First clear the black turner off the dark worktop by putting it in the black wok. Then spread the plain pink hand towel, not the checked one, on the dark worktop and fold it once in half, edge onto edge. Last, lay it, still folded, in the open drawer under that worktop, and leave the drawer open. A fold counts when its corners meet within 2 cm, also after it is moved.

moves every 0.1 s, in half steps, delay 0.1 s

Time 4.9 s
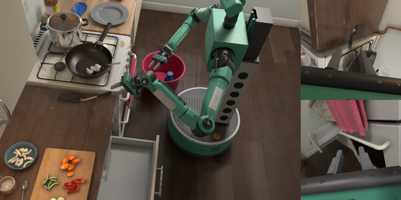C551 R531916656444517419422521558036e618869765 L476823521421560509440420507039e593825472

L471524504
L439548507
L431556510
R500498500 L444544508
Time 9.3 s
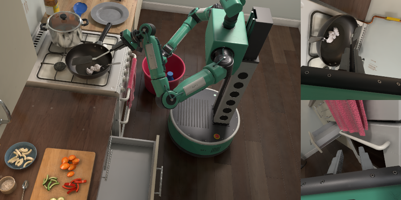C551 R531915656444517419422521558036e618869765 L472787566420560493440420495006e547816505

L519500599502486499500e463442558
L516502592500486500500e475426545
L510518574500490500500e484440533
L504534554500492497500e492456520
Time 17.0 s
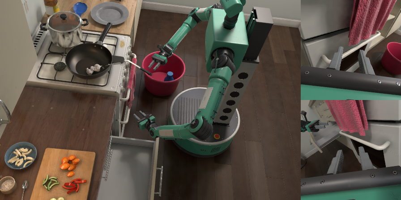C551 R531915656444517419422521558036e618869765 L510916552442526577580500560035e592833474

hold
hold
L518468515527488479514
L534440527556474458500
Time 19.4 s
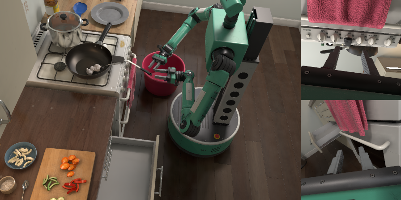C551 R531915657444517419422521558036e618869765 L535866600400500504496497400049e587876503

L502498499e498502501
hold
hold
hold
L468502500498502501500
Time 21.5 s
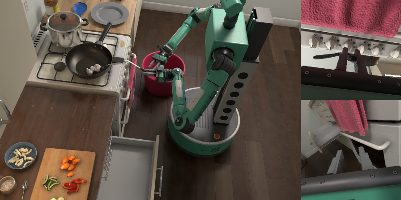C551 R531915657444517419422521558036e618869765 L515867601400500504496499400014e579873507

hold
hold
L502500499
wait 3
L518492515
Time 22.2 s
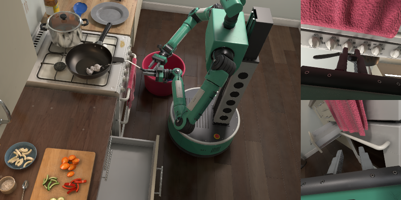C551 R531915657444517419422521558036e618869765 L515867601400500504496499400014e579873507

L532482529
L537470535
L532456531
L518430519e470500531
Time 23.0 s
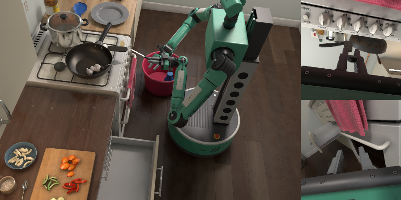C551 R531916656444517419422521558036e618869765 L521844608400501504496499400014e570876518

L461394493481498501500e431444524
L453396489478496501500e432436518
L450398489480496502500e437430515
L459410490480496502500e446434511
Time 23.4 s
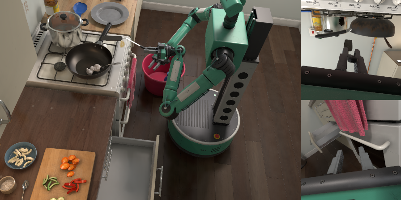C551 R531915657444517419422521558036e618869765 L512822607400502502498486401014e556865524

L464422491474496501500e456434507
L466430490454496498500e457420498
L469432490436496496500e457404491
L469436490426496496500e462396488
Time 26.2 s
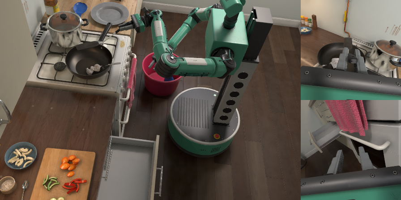C551 R531915657444517419422521558036e618869765 L477780599407514467467500594014e542773525

L486554498506500484500
L480570497508498480500
L482568495508498480500
L486558498506500481500
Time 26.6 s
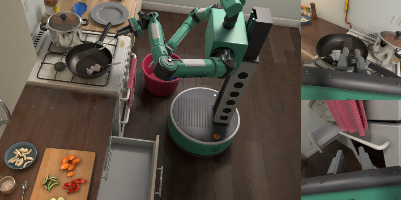C551 R531915657444517419422521558036e618869765 L474791598409527467466500594014e540778525

L489546498504500485500e494518502
L493536497e495512503
L494530499502500499500
L496524498
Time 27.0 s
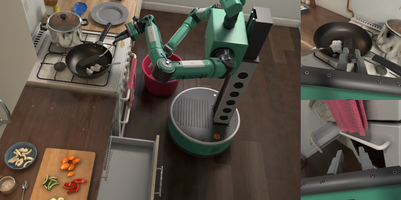C551 R531915657444517419422521558036e618869765 L471801598412536468466500594014e539782525

L496518498500500500500
L499508498
L502504499
hold
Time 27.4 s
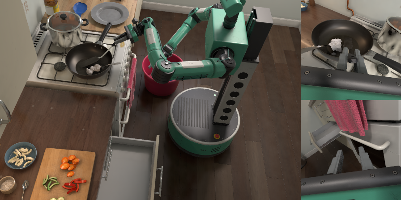C551 R531915657444517419422521558036e618869765 L470805598412535468466500594014e538784525

hold
L500500497500500497510
hold
hold
hold
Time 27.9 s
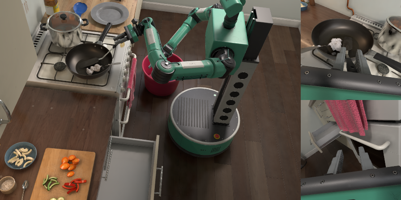C551 R531915657444517419422521558036e618869765 L470805598412536468466500594024e538784525

L504496499500500500526
hold
L502498499
hold
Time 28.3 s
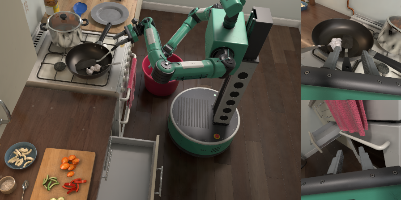C551 R531915657444517419422521558036e618869765 L470805598412537468466500594050e538784525

hold
hold
L531482510
L558466520
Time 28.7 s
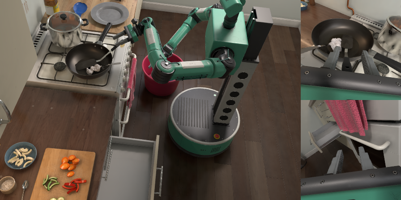C551 R531915657444517419422521558036e618869765 L470805598413537468466501594050e538784525

L572458525
L571460521500500500486e507456517
L569468510502502499500e519438506
L565478495500508497500e535430483
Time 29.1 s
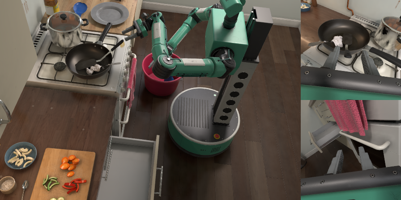C551 R531916657444517419422521558036e618869765 L485797603412536469467500594039e539778527

L557500462503522493500e552460429
L549524434504534488500e566508378
L546540416504542485500e578554350
L544546417504542488500e589576352
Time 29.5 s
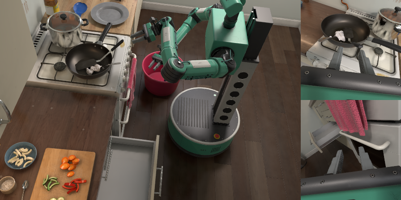C551 R531915657444517419421521558036e618869765 L496799594410542485484500599036e549770514

L541556427501538492500e594582370
L534570437501534494500e596580390
L526582447500530497500
L523592452500528500500
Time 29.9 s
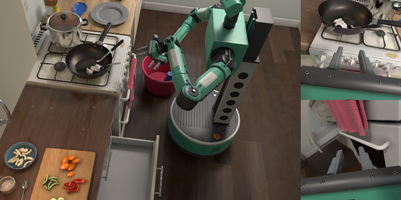C551 R531915657444517419422521558036e618869765 L504811580412547510511499599036e569786486

L522596455500526500500
L523596452500526500500
L524596454500526500500
L522596455500526500500
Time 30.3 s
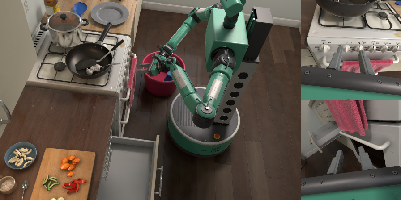C551 R531915656444517419421521558036e618869765 L508832570416547527530500595036e590801472

L520596456500526500500
L518598460500528500500
L510598469504528502500
L504594478506526505500
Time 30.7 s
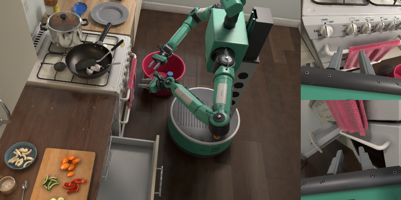C551 R531915656444517419422521558036e618869765 L512853561422546543548500588036e609808466

L502574486506520505500
L501548494503514505500
L500534500502510503500
L500532500502508503500
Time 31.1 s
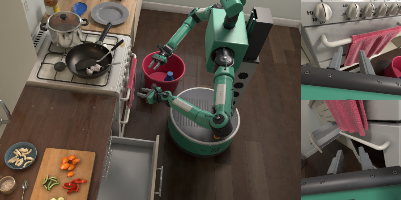C551 R531915656444517419422521558036e618869765 L512867558427542554559499580036e612810465

L499532498503508505500
L500532497503508505500
L500528497502508503500
L500524497502508503500
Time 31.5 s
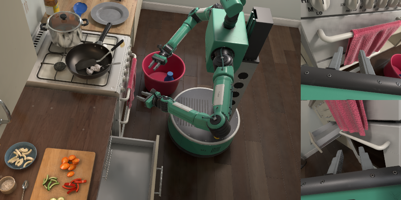C551 R531915656444517419422521558036e618869765 L512874557430539560564498577036e610812466

L499524498502508503500
L500526497504506502500
L500524497504506502500
L500524497502508503500
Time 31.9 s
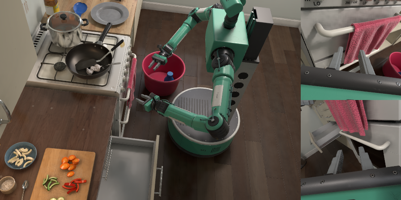C551 R531915656444517419422521558036e618869765 L511880557432536564568498574036e609815466

L499524498501508502500
L500524500501508502500
L499546496503512505500e465512510
L497578492509520509500e446524516
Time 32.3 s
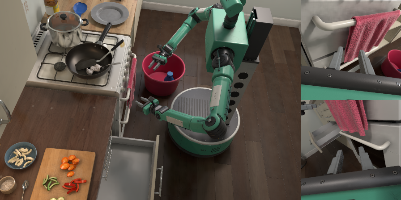C551 R531915656444517419422521558036e618869765 L511886556435534568572498569036e606817467

R492502496 L493596493509528509500e428538526
R480508489500498503500e467498491 L493600500509530509500e422548535
R461518476499490506500e424490483 L484592512511530509500
R440528467497482510500e386486468 L475586523513530508500
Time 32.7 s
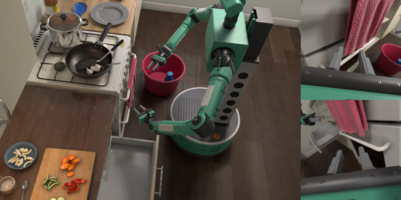C551 R529916655445517418421520558036e615869764 L509904555446526580583499556036e593824472

R424534458495478511500e364480449 L467580533513532508500
R419536454495478511500e358478431 L465578537513532508500
R427530456497482510500e380482428 L470562538512526506500
R446520458500486507500e414490434 L476542539508518504500
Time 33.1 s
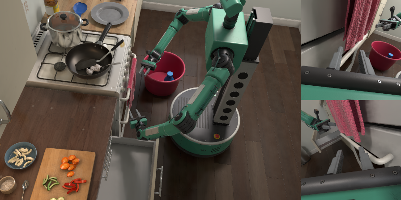C551 R512924646457510410411515544036e589866754 L502924562467514594594499533036e573839486

R466510458e448500446 L482520540504510502500
R476502456e467508457 L487506544
R482500457500500500500 L490500544
R483498458 L488496545
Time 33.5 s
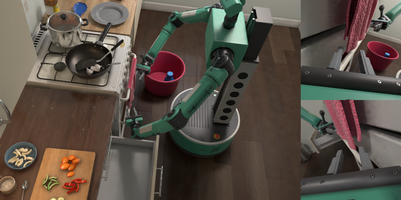C551 R505926638461509408409513540036e576865743 L499928569474510596596499526036e565847497

R489498471 L490498531
L498498514
hold
hold
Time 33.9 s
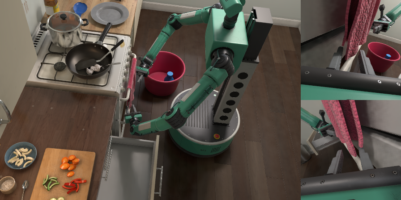C551 R503927631461509408409513540036e574867738 L497928576473510596596499527036e563848500

hold
hold
hold
R502500503 L500496503
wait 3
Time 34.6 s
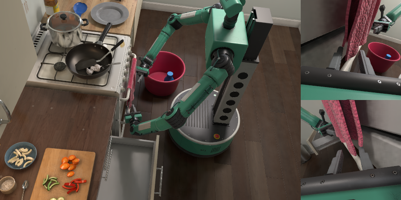C551 R503927632461509408409513540036e574867738 L497928576473510596596499527036e563848500

R500498500500500500464 L502498499500500500464
hold
hold
R503498500 L501498502
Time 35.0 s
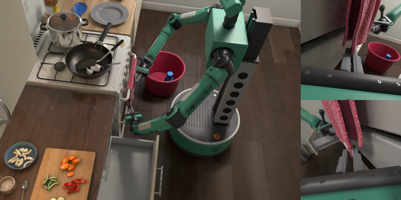C551 R502927632461509408409514540003e574867738 L497928576473510596596499527002e563848500

hold
hold
hold
hold
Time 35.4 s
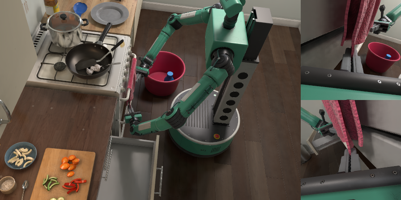C551 R503927632461509408409514540003e574867738 L497928576473510596596499527002e563848500

hold
hold
hold
hold
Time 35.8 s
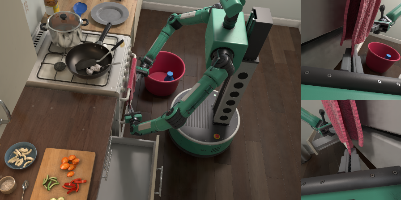C551 R503927632461509408409514540003e574867738 L497928576473510596596499527002e563848500

hold
hold
hold
hold
hold
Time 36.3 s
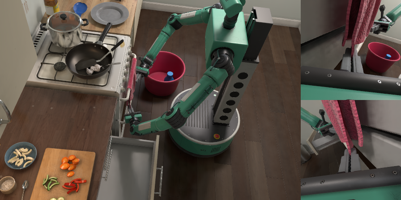C551 R503927632461509408409514540003e574867738 L497928576473510596596499527002e563848500

hold
hold
R510474497480506472500 L510474500503492490500
R518452495461512444500 L519450499506484481500
R521440495451516434500 L523438498505480477500
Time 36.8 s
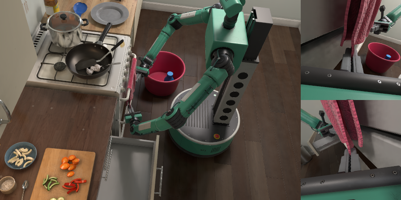C551 R503926632461509408410516540003e575867739 L497928576473510596596498527002e564847498

R522442497451518434500 L523440498505478477500
R519444496451516434500 L520442498507478475500
R519444496450516433500 L520442498507480475500
R519440496450516433500 L522438499507480475500
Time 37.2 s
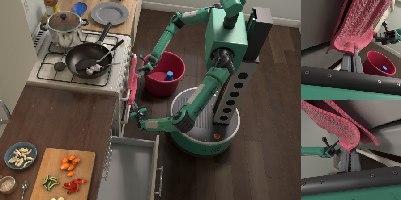C551 R508913630451498413439573532003e581868744 L502914575459512590588479543002e572838487

R522436497453516433500 L523432498508478477500
R518430497451516434500 L520426498510478476500
R512426496451516437500e559540500 L513422498515476472500
R506424498452514446500 L506422501521474468500
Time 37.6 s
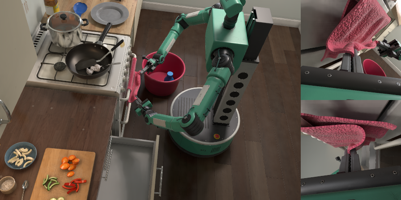C551 R511900629439496421486599506003e592874748 L506900575448516584575462554002e583830478

R502422499455512453500 L501424502526474464500
R499420498456512458500e485486506 L498420501529474465500
R498414497458514458500e454460515 L496414501530472466500
R497414500458512458500e453460513 L496412501530472466500
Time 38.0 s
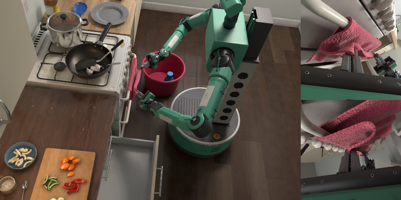C551 R512884628430494429521594472003e597878747 L506884575437516576552436557002e591826473

R498418501460512460500e463470507 L497414502530474466500
R498422501461510462500e467474501 L496416501529476468500
R499422498463510462500e468478496 L497420502527476469500
R499420498462512461500 L497420500527476469500
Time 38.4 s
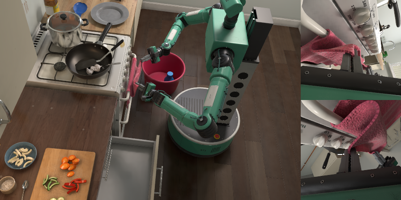C551 R511867628423496436542573445003e588870749 L505866575427517567524416548002e596820470

R500418500461512462500 L499418498529474468500
R502412499462510463500 L499412498533472464500
R500400497469508466500 L497402500540466460500
R500392497478506472500 L496394498547460455500
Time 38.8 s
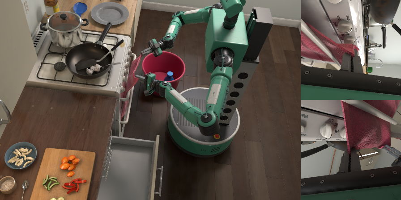C551 R511849628418502443553541426003e581866747 L504849575421522557495405531002e598813469

R502390496483504475500 L496390498550456453500
R502386496484502477500 L499390498548458454500
R501386494486500480500 L500390497544462459500
R501388494487498482500e446432479 L501390494539466462500
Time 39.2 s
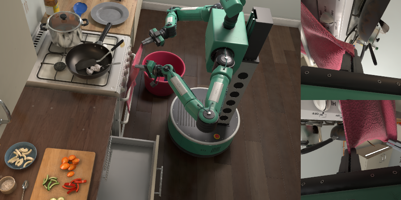C551 R511826627418510444557519420003e568854743 L503826574415532541461408491002e594806470

R501390494488496484500 L504388495536470465500
R501390494487496485500 L505388494535470466500
R501388494487496485500 L505388494535470466500e463450521
R501388494487496482500 L507390495535470466500e462442527
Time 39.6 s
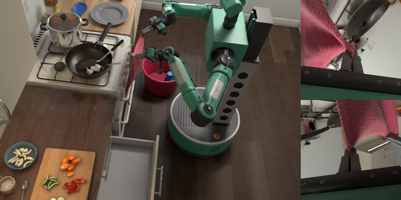C551 R511804625420515441560505420003e557838739 L503803572416545531445428458002e587798473

R501388494487496482500 L507390495535470466500
R501400484490496485500 L506400488533472467500
R499424467492496489500e468450451 L504424468529474472500
R497454443493496490500 L501456443524476478500
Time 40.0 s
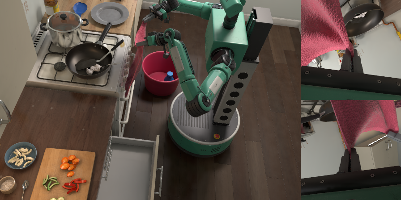C551 R510781623424520438562491422003e549821734 L504781570423558527443456431002e581787478

R496488417498494494500 L496488415516480484500
R495510399500492497500 L496510397511482488500
R494520391502492499500e473504414 L496520390509482489500
R494524391502492499500e478506413 L495522389510482490500
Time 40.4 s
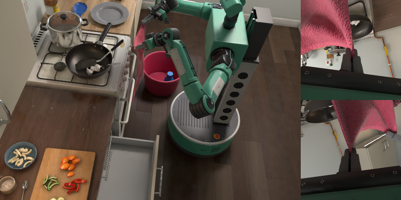C551 R509777607428523434565487425003e543816719 L503777554427565524450473418002e586789475

R494524394500492497500e483506409 L496524390509484489500
R494524394500492497500e487504412 L496524390509484489500
R495528396502492499500e492506415 L495526393509482489500
R493532397502492499500e496506417 L491532394509484491500
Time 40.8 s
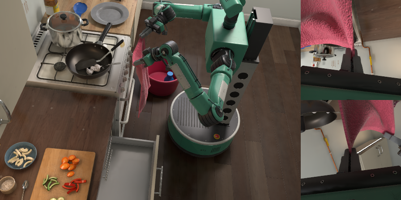C551 R507782583432525431568487428003e539817700 L501782530430569520458483411002e598796469

R490538399503492500500e499508422 L489538398505486494500
R490544402503492500500e503512424 L487544399502488496500
R490548402503492500500e506510425 L486546400502490496500
R491550404504492499500e509510423 L486548400502490496500
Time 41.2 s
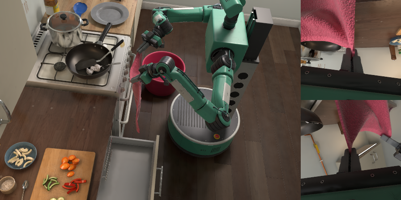C551 R505790561436527428572488432003e538818683 L499790507432572516467489406002e607801466

R489548405506490501500e512510423 L486548400502490496500
R489546405504490502500 L487548402502488496500
R488548403504492502500 L487546402503488498500
R491540418503494500500 L487540416503490498500
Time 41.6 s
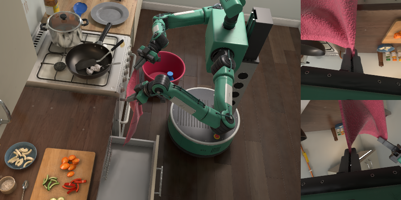C551 R502801540441530425576491436003e541819667 L495801485434574513473492404002e613804465

R496522456 L494520453
R500504493500498500500 L500502490
hold
hold
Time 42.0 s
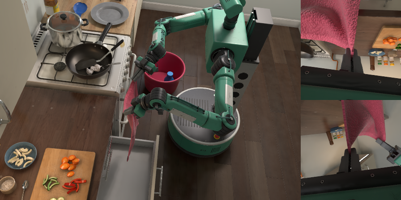C551 R500807528443531424578492438003e543819658 L493807474434574512477494403002e614805465

L503498500
hold
L503498500
hold
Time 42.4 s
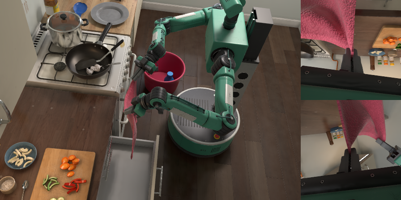C551 R500807529443531424578492438003e543819658 L493807474434574511477494403002e614805465

hold
R504498502
hold
hold
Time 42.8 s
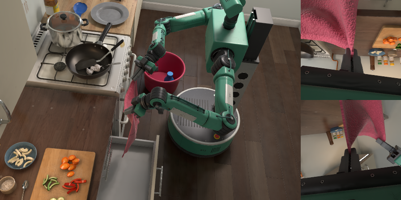C551 R500807529443531424578492438003e543819658 L493807474434574511477494403002e614805465

hold
hold
hold
hold
